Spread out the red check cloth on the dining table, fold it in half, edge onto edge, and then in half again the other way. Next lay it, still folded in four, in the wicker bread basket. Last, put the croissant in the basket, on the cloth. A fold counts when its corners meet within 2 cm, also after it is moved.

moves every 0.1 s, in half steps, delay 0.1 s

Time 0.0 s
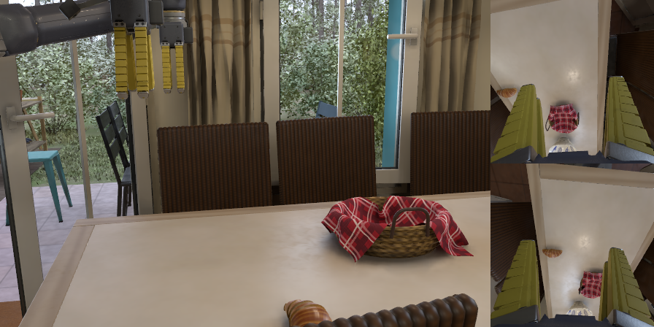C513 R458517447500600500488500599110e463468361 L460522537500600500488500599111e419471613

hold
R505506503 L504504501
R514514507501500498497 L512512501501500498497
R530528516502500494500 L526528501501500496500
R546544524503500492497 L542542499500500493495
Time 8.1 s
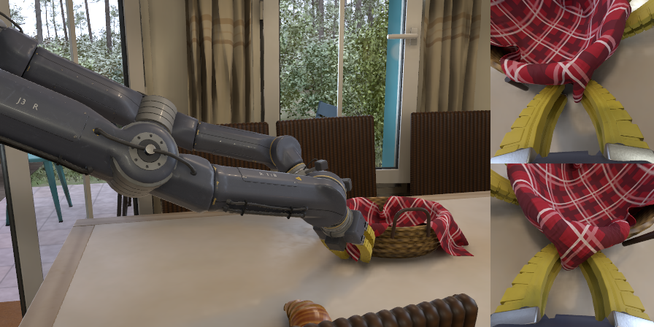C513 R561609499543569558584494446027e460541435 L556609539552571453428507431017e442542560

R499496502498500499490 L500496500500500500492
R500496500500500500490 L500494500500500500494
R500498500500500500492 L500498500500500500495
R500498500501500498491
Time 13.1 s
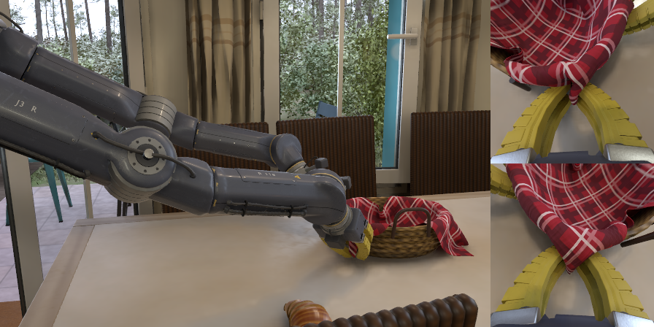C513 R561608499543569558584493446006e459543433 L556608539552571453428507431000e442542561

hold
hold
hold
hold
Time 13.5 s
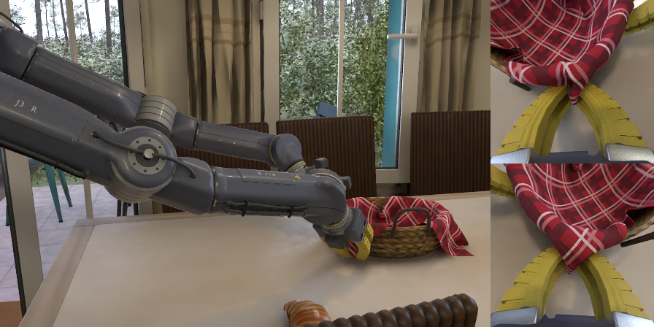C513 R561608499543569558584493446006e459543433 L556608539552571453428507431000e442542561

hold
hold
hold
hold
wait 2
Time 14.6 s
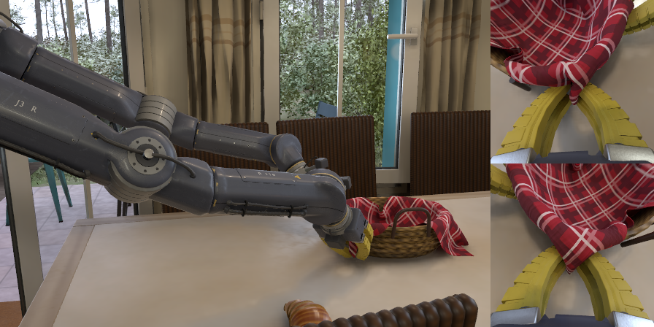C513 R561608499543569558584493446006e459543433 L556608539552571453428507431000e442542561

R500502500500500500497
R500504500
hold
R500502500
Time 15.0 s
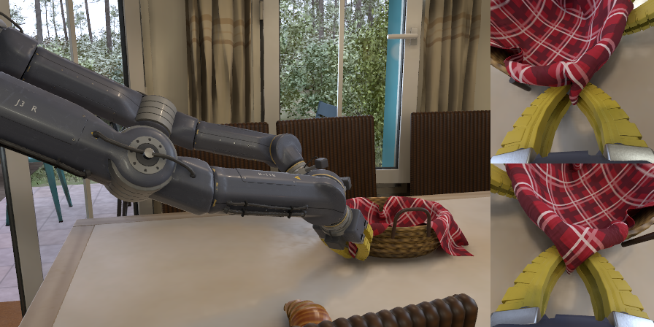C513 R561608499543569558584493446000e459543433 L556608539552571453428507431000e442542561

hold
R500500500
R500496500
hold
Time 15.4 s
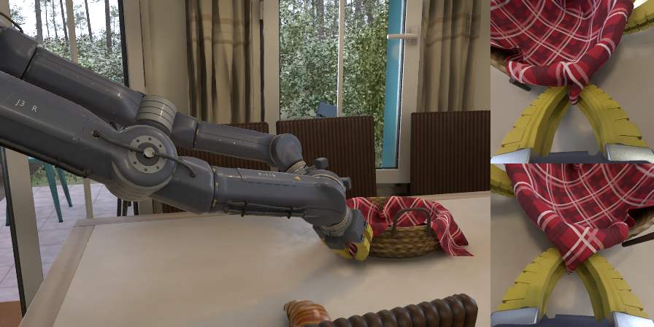C513 R561608499543569558584493446000e459543433 L556608539552571453428507431000e442542561

R500498500
R500498500
hold
hold
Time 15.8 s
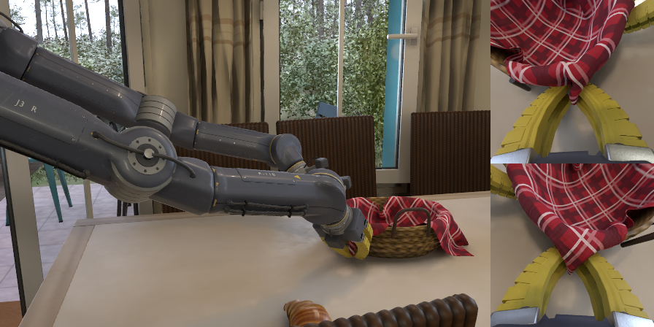C513 R561608499543569558584493446000e459543433 L556608539552571453428507431000e442542561

hold
hold
hold
hold
hold
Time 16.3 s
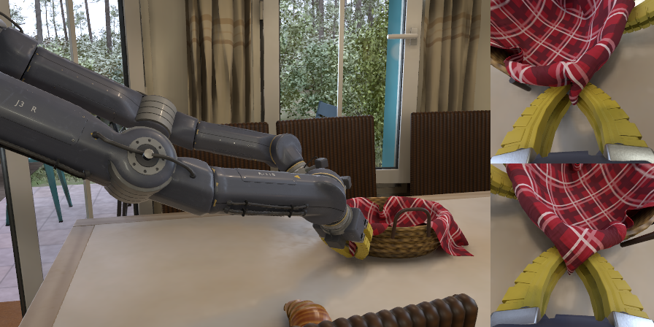C513 R561608499543569558584493446000e459543433 L556608539552571453428507431000e442542561

hold
hold
hold
hold
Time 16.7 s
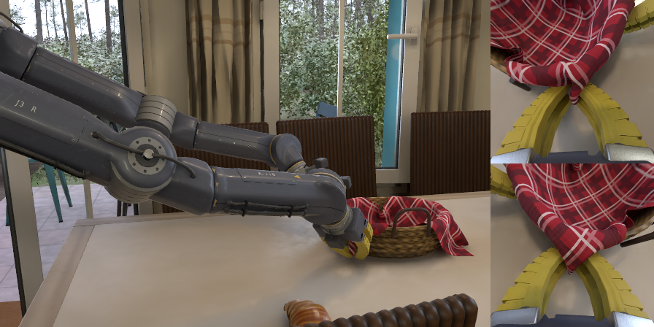C513 R561608499543569558584493446000e459543433 L556608539552571453428507431000e442542561

hold
hold
hold
hold
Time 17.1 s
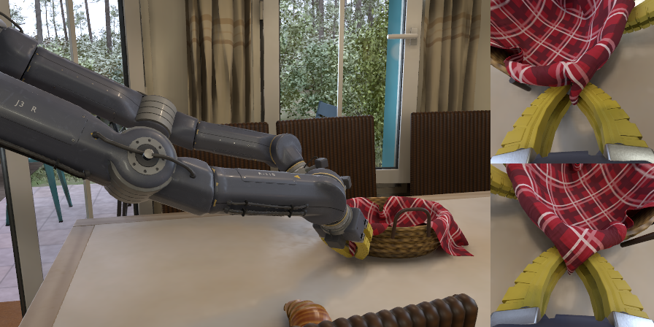C513 R561608499543569558584493446000e459543433 L556608539552571453428507431000e442542561

hold
hold
hold
hold
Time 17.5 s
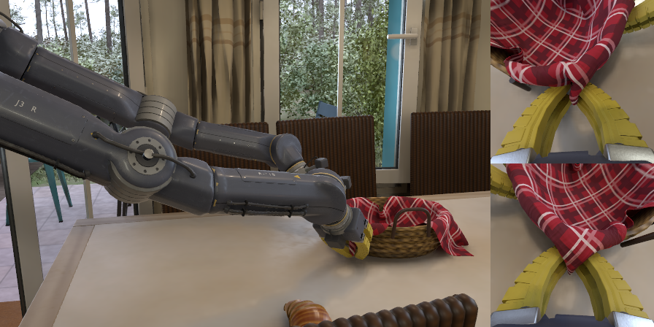C513 R561608499543569558584493446000e459543433 L556608539552571453428507431000e442542561

hold
hold
hold
hold
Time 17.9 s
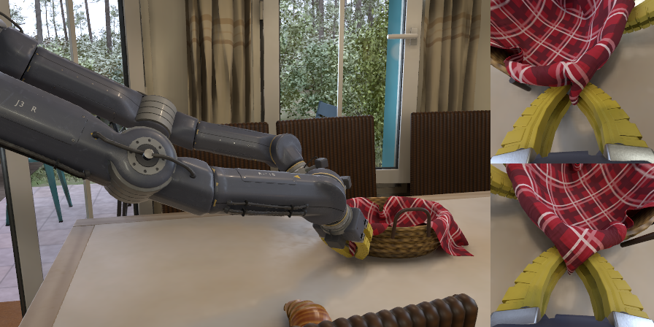C513 R561608499543569558584493446000e459543433 L556608539552571453428507431000e442542561

hold
hold
hold
hold
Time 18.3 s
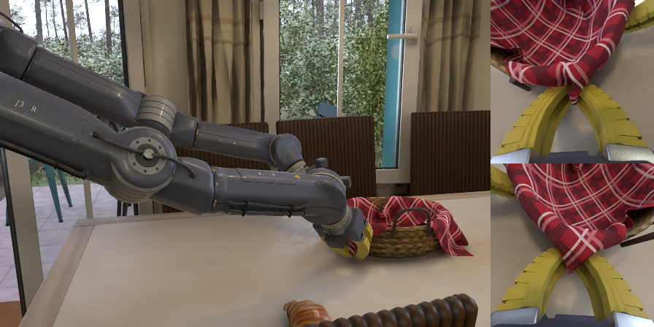C513 R561608499543569558584493446000e459543433 L556608539552571453428507431000e442542561

hold
hold
hold
hold
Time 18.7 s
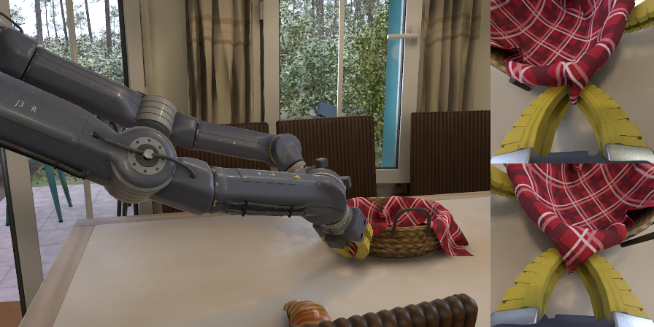C513 R561608499543569558584493446000e459543433 L556608539552571453428507431000e442542561

hold
hold
hold
hold
hold
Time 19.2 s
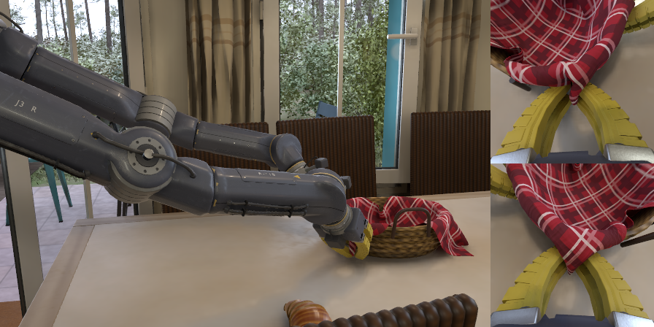C513 R561608499543569558584493446000e459543433 L556608539552571453428507431000e442542561

hold
hold
hold
hold
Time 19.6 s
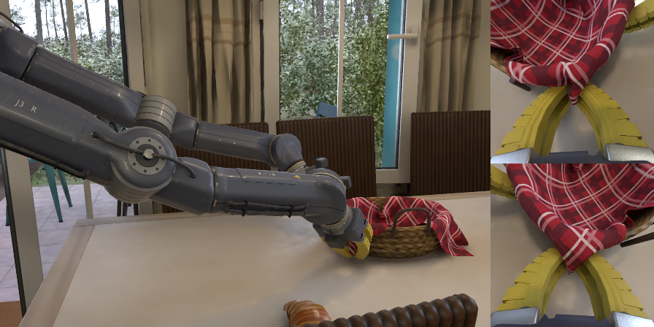C513 R561608499543569558584493446000e459543433 L556608539552571453428507431000e442542561

hold
R496492495499502502500 L495492504500496500500
R490482491498506503500 L488482507501492503500
R480466484496510507500 L474464509501484506500e455528559
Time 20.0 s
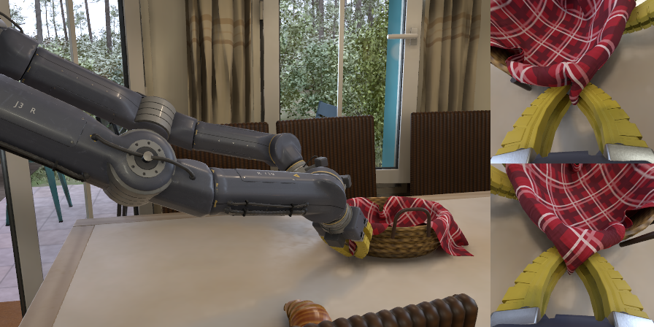C513 R561606499543570557583493445000e459544432 L555607539553571454429507430000e441543562

R469448482495516511500e496526423 L467448506501478510500
R465424481494520513500e515496414 L461426505503476514500
R460410485492520516500e533458416 L460408499503476517500
R460400488489520517500e548424429 L461396493505478518500
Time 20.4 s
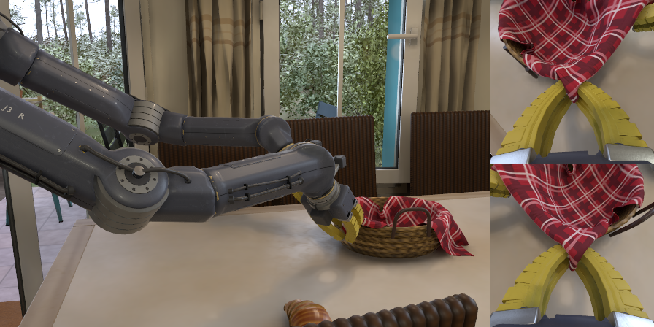C513 R554594495544575549577496436000e458549417 L549595540554576463440504420000e433546575

R462392489488520518500e552400444 L461392493505480521500
R462390489489518519500e546400464 L461390490505482521500
R462388489489516519500e541396475 L461390490505484521500
R459390489488514518500e537392481 L459390489507486519500
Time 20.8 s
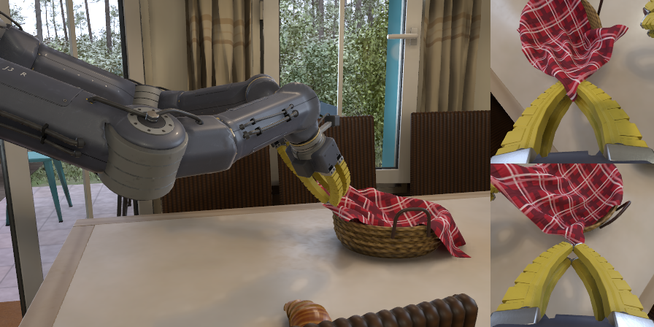C513 R545570493540584536566500425000e469527403 L539570539547585475453500411000e433533587

R462392489487512515500 L461392490507488519500
R474430492492506512500 L473430494505492513500
R489470498 L489472498
hold
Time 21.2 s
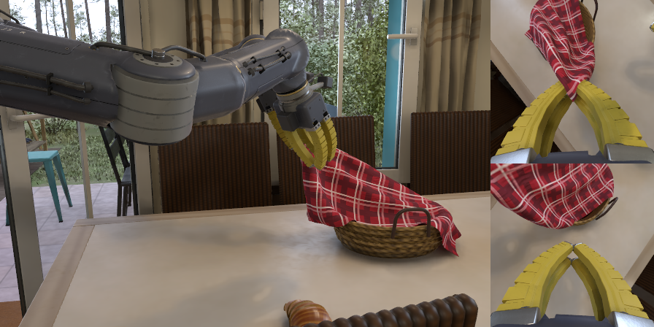C513 R539556491536589529562500422000e473514401 L533556538542589482459501409000e436523590

hold
hold
R500500500 L500500500
hold
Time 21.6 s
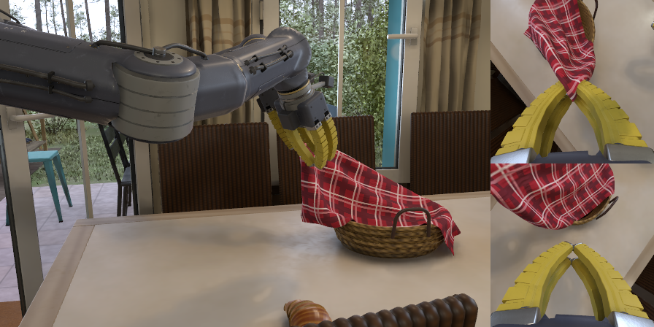C513 R539556491535589529562501422000e473513401 L534556538541589482459500409000e436522590

hold
hold
hold
hold
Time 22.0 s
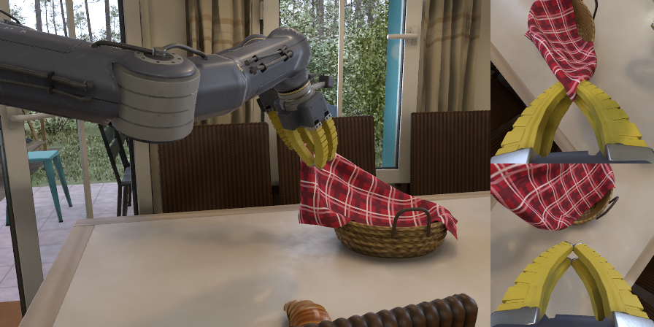C513 R539556491535589529562501422000e473514401 L534556538541589482459500409000e436522590

hold
hold
hold
hold
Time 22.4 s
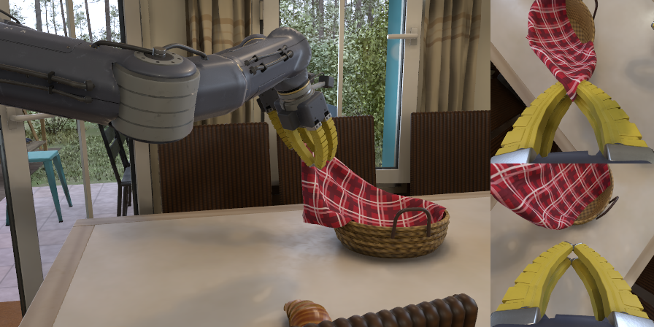C513 R539556491535589529562501422000e473514401 L534556538541589482459500409000e436522590

hold
hold
hold
hold
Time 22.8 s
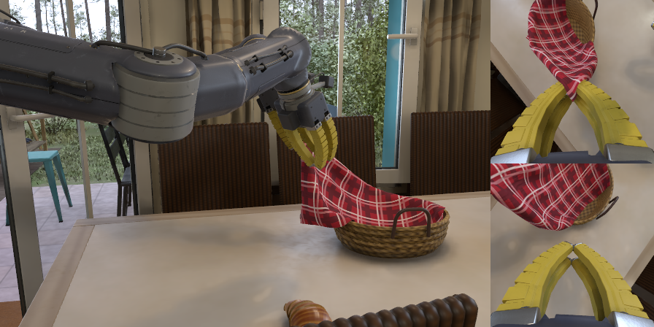C513 R539556491535589529562501422000e473514401 L534556538541589482459500409000e436522590

hold
hold
hold
hold
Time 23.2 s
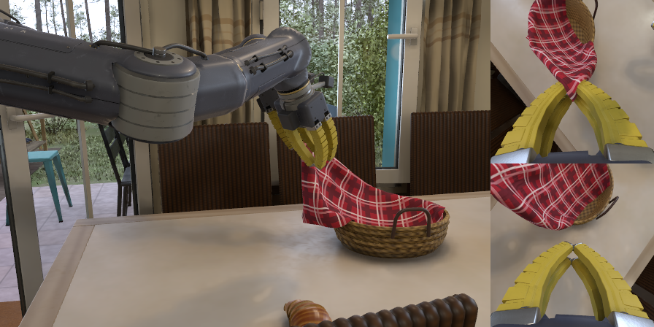C513 R539556491535589529562501422000e473514401 L534556538541589482459500409000e436522590

hold
hold
hold
hold
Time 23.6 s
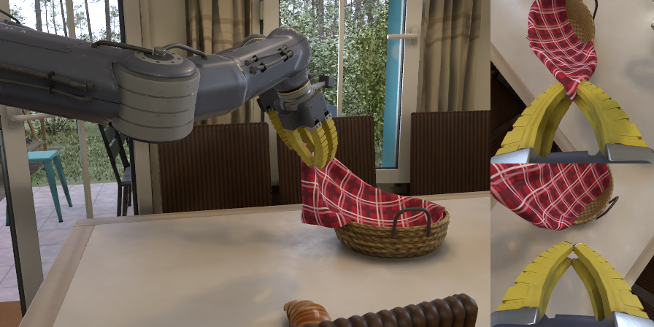C513 R539556491535589529562501422000e473514401 L534556538541589482459500409000e436522590

hold
hold
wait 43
R497504491501508503506 L498496496500498500500
R493508478503518507510 L496492492502496501500
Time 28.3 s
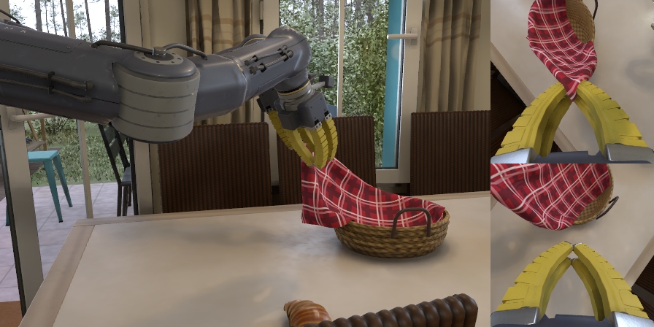C513 R539556491535589529562501422000e473514401 L534556538541589482459500409000e436522590

R485516458504532512500 L491484484502496504500
R480520443507544519516 L488478478503494507500
R476522436506554523500e495506458 L485472476504494508500e516464494
R476524431505556525507e493502457 L485472473504494508500e518454495
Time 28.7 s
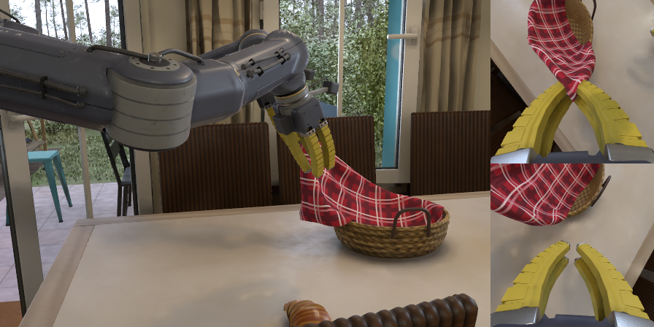C513 R536559482533592524540509409017e472516394 L532553534539591485462500407000e439518589

R475526430505556525500e494494452 L485470473504492508500e519456493
R475526430508558524505e492500451 L483472472504492508500
R474526434508558524500 L481474471503494509500
R474530442506558523506 L480478469503494509500
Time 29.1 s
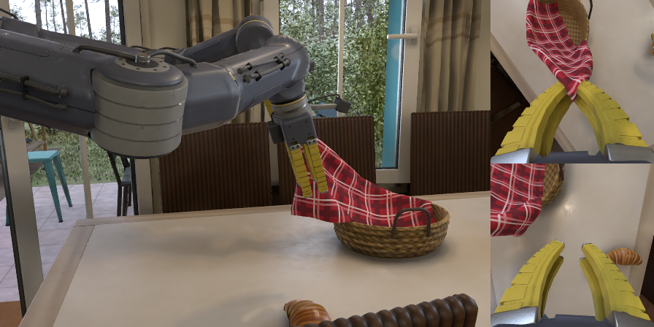C513 R531564468525596516498518402032e470517384 L528547528535593489467502406000e442510587

R478532454504558519500 L479484467503494509500
R479534464503560517505e494508484 L475488462503494509500e517474482
R477538473502560516500e495508489 L472492459502494511500e518474481
R481538475500560514506e496508495 L472494459502494511500
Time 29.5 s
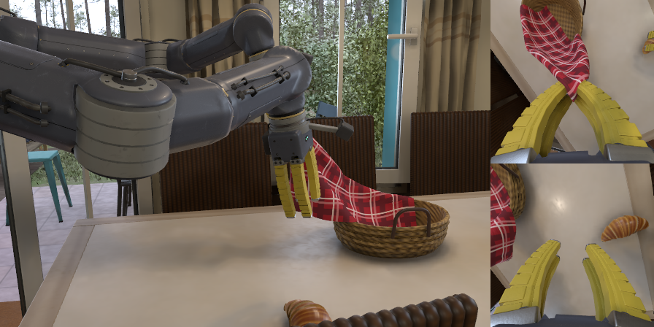C513 R526571459517598511456518412045e468520380 L523543521529595493471502404000e445505583

R480540477500560514500e495514497 L471494457502494511500
R481538478500560514505e496508495 L471494457502494511500
R480538479501558513500e494512494 L472496459502494511500
R482534480501554513500 L475496462502496511500
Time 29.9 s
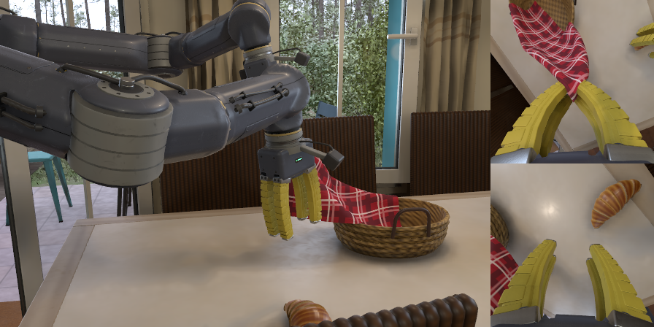C513 R522579454511599506422512439059e467522379 L517542513522597496475502403000e449502578

R484528484501542510500 L481496471502496508500
R492516490501528506500 L487496479501498506500
R495508497501514503500
L498500496
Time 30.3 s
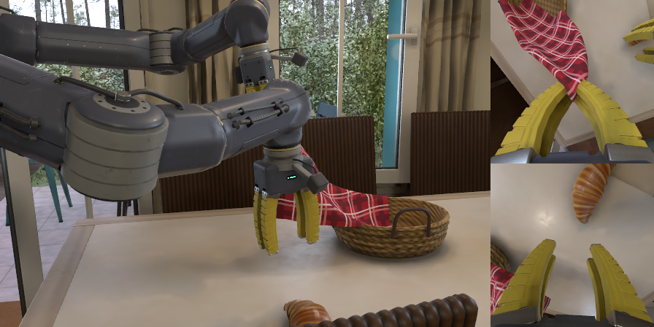C513 R519584452506600504408507462059e465525379 L514542507518598498477502403000e451501575

R500500500 L500500500
hold
hold
hold
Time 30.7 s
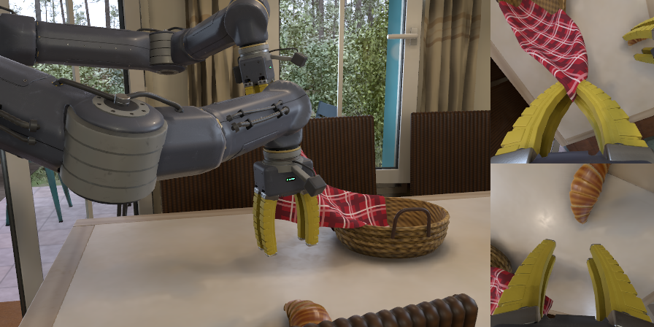C513 R519584451506600504407507463059e465525379 L514542507517598498477502403000e451501575

hold
hold
hold
hold
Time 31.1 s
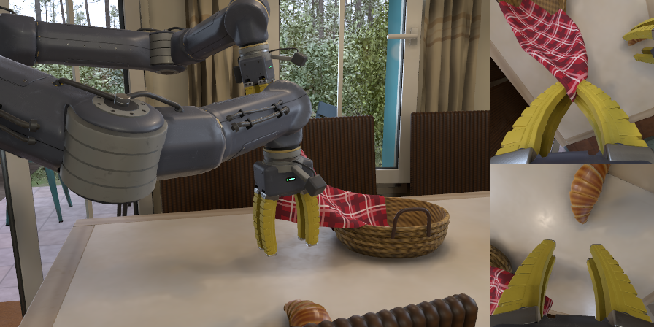C513 R519584451506600504407507463059e465525379 L514542507517598497477502403000e451501575

hold
hold
hold
hold
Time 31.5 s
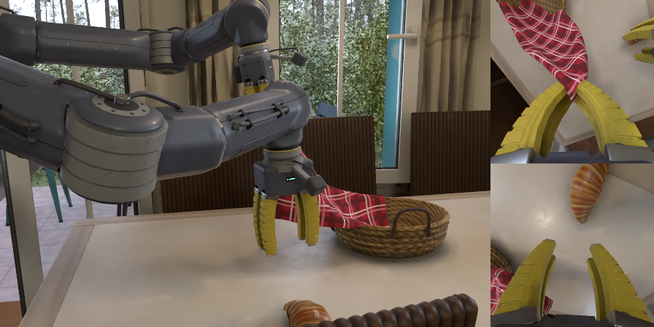C513 R519584451506600504407507463059e465525379 L514542507517598497477502403000e451501575

hold
hold
hold
hold
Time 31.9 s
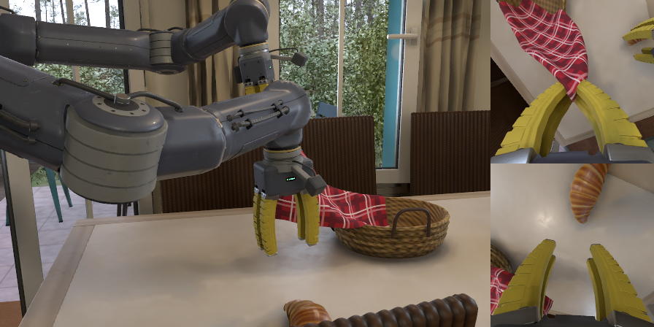C513 R519584451506600504407507463059e465525379 L514542507517598498477502403000e451501575

hold
hold
hold
hold
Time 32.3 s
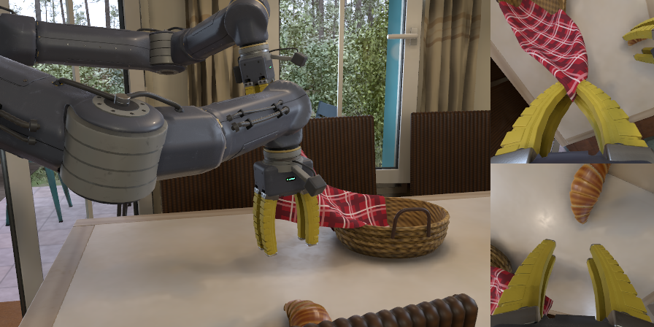C513 R519584451506600504407507463059e465525379 L514542507517598497477502403000e451501575

hold
hold
hold
R499500504 L498510506
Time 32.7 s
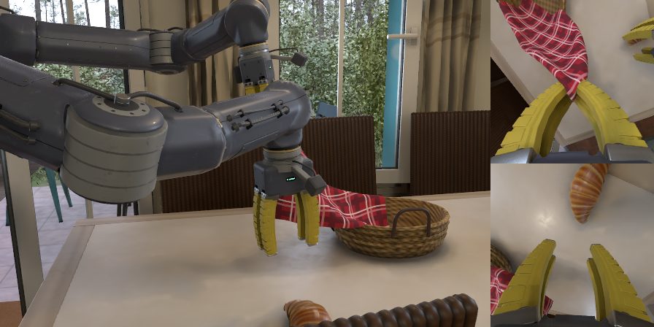C513 R519584451506600504407507463059e465525379 L514542507517598498477502403000e451501575

R499502509500502500500 L497524512
R496504517499506502500 L496544524497500501500
R494506520499510502497e507496519 L493560532496500499500
R493506529499512502500 L492570540494500498500
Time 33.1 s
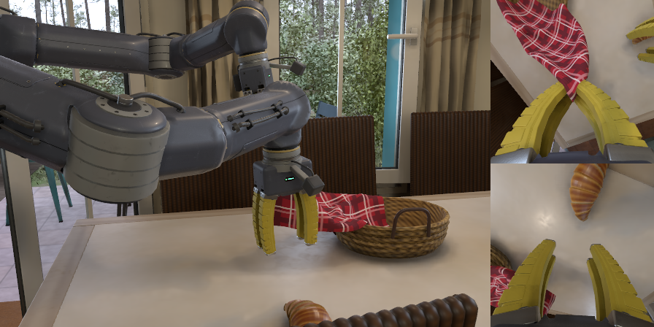C513 R518585454505600503406506466059e466525381 L513549512517598496477500403000e448506579

R493506536501512503495 L489572545494500498500
R490510547499512504500e513492542 L489572553492502502500
R490510554498512503500e514486551 L488570557489504502500
R489510563498512503497 L489570563487504501500
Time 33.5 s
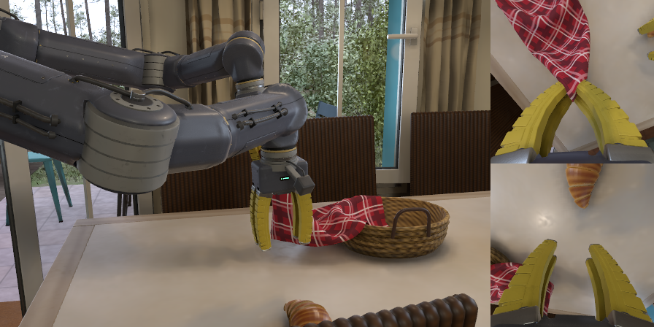C513 R517587463503600502403504475055e469524389 L511564522517598490476494403000e440517587

R487512569497514505495 L486568563487504501500
R488514571497514505500 L488566564489504502500
R490514575498512503500e507494575 L488564564491504503500
R490516580499510502500e505494575 L487562566494502501500
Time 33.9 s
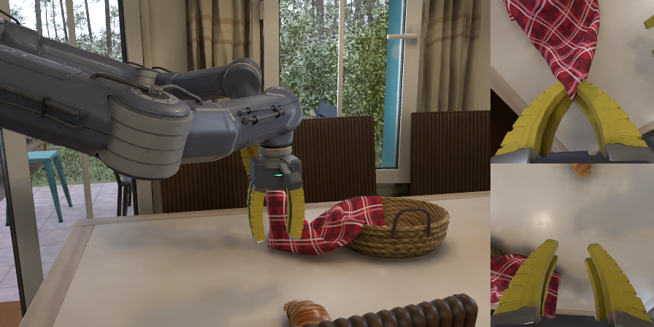C513 R515589476500600500401500483051e470525400 L509576533515597483474487404000e432524594

R488518586500508500500 L488556564
R486520589500508500500 L489552563
R489518581501508498500 L490548558500500500500e468524519
R492512562 L490536544
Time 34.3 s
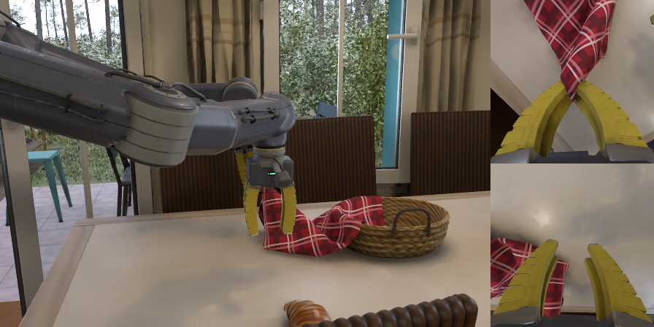C513 R512593495499600500401499490051e469525421 L506589548514597481473485405000e422531601

R494508542501504498500 L494522530
R498504521 L498510513
R500502507500500500500
hold
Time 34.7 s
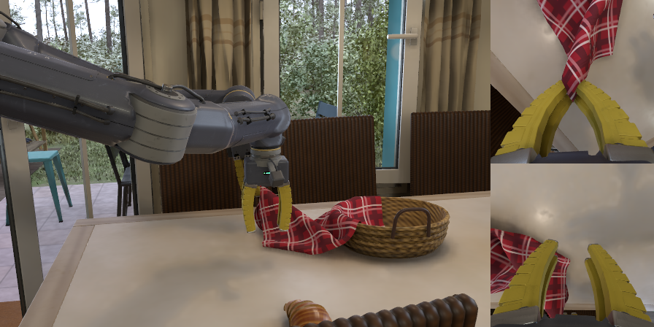C513 R512594501500600500400500491051e468526427 L506592552515597481473485405000e420533602

hold
hold
hold
hold
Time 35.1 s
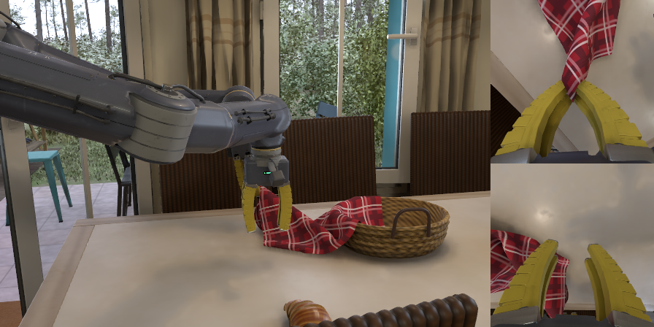C513 R512594501500600500400500491051e468526427 L506592552515597481473485405000e420533602

hold
hold
hold
hold
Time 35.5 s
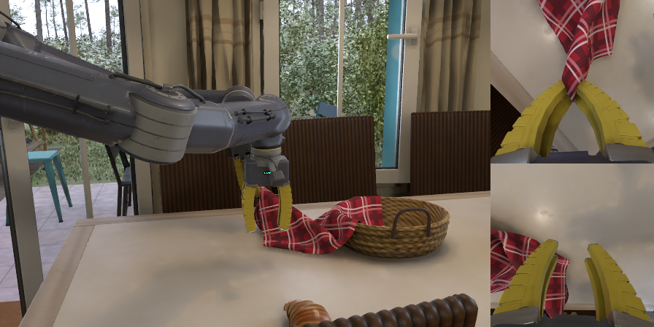C513 R512594501500600500400500491051e468526427 L506592552515597481473485405000e420533602

hold
hold
hold
hold
